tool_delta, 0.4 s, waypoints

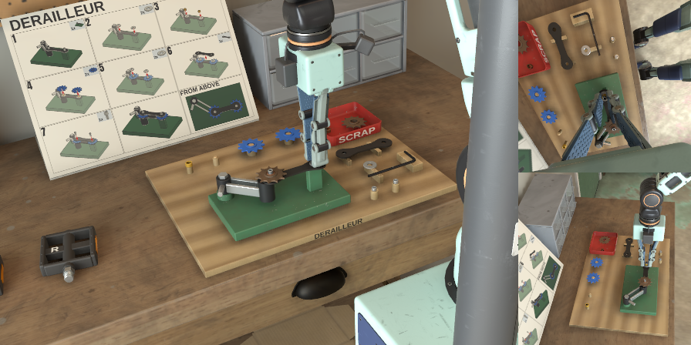R 37 575 958, 0 100 0, 40 0 -92, 12. Base. Camera 1555, -5 53 84, 100 9 0

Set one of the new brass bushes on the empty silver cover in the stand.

R500500500500500500511 B500500500
